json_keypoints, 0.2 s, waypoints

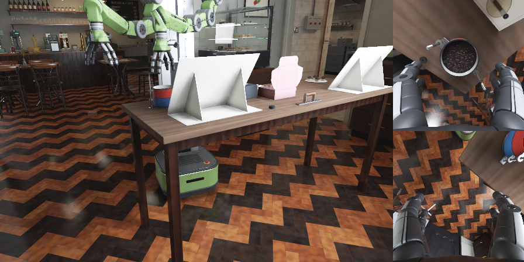R 408 -535 1052, 0 0 -100, 67 74 0, 126, tips 18 -74 147, 18 74 147, -18 74 147, -18 -74 147. L 464 -241 1006, 1 0 -100, 75 -66 1, 126, tips 18 78 145, 18 -77 145, -18 -78 144, -18 78 144. Base. Camera 1781 -541 1160, -88 32 -34, 34 94 -2
{"right": {"points": [408.0, -535.0, 1172.5, 359.1, -589.0, 1052.3, 457.6, -481.1, 1052.6], "thumb": [18.4, -73.8, 146.7], "index": [18.4, 73.7, 146.7], "middle": [-18.4, 73.7, 146.7], "ring": [-18.4, -73.7, 146.7]}, "left": {"points": [462.9, -240.8, 1126.4, 518.6, -289.7, 1007.1, 409.1, -193.0, 1005.7], "thumb": [18.2, 77.9, 144.6], "index": [18.4, -77.3, 144.9], "middle": [-18.4, -77.9, 144.3], "ring": [-18.4, 77.6, 144.0]}, "base": [0.0, 0.0, 0.000]}

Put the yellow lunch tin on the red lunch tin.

{"right": {"points": [408.2, -535.2, 1172.3, 359.5, -589.2, 1052.1, 458.0, -481.3, 1052.5], "index": [18.4, 73.6, 146.7], "middle": [-18.4, 73.6, 146.7], "ring": [-18.4, -73.6, 146.7]}, "left": {"points": [462.9, -216.6, 1160.4, 523.1, -257.8, 1040.4, 402.7, -175.1, 1040.5], "thumb": [18.2, 78.4, 144.3], "index": [18.4, -77.1, 145.0], "middle": [-18.4, -77.3, 144.4], "ring": [-18.4, 77.5, 144.1]}, "base": [0.0, 0.1, 0.000]}
